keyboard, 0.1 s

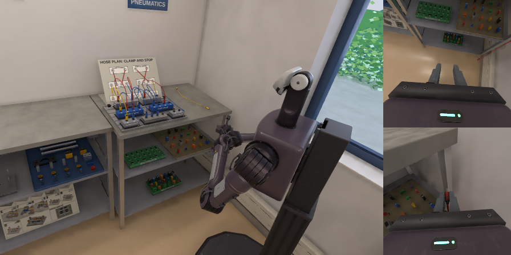R 361 877 1530, 16 44 88, 98 0 -18, 11. L 226 801 1096, -38 82 43, 75 1 66, 30. Base. Camera 1612, 7 51 86, 99 -14 0

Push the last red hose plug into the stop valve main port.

R> r13 x11 L> r12
